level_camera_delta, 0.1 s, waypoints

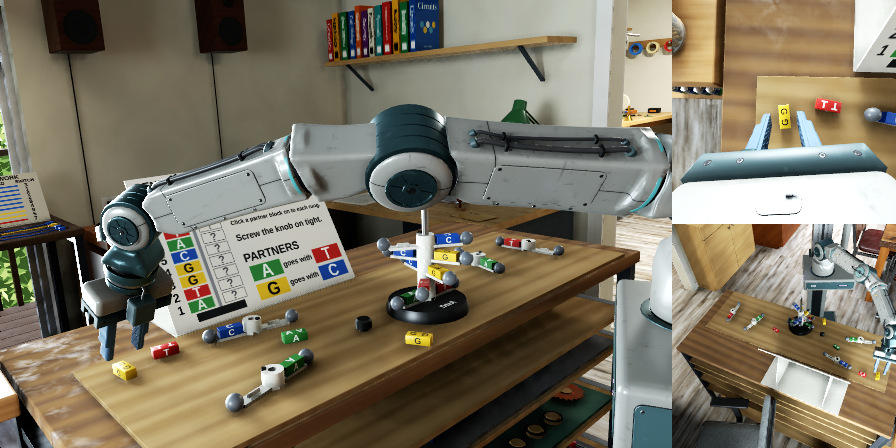R -332 343 787, -32 90 29, 68 0 73, 36. Camera 401, -1 22 98, 100 6 0

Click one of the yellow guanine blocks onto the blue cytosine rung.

R500532501
